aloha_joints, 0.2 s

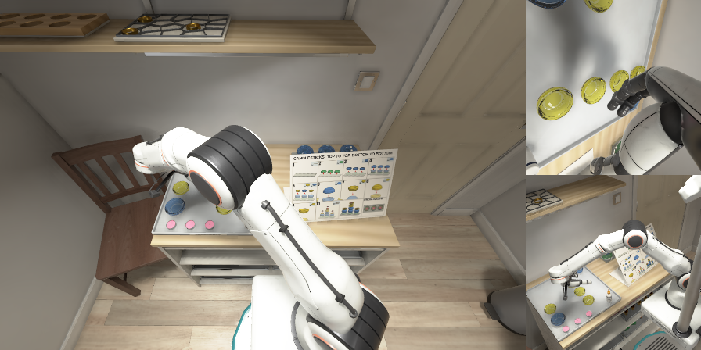R joints -51 41 84 -68 81 5, 535 324 156, -6 -81 -59, 84 28 -47, 87, tips 21 12 177, 34 120 178, 9 120 178, -14 57 94, -30 55 85. Torso joints 586. Base. Head 0 50. Camera 18 159 828, 64 0 -77, 0 -100 0
[-0.890, 0.718, 1.475, -1.181, 1.405, 0.083, 0.63, 0.021, 0.012, 0.177, 0.034, 0.120, 0.178, 0.009, 0.120, 0.178, -0.014, 0.057, 0.094, -0.030, 0.055, 0.085, 0.586, 0.000, 0.000, 0.000, -0.001, 0.881]

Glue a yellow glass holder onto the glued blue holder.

[-0.867, 0.734, 1.455, -1.204, 1.394, 0.225, 0.64, 0.021, 0.012, 0.177, 0.034, 0.119, 0.178, 0.009, 0.121, 0.178, -0.014, 0.057, 0.094, -0.030, 0.055, 0.085, 0.586, 0.000, 0.000, 0.000, -0.002, 0.881]
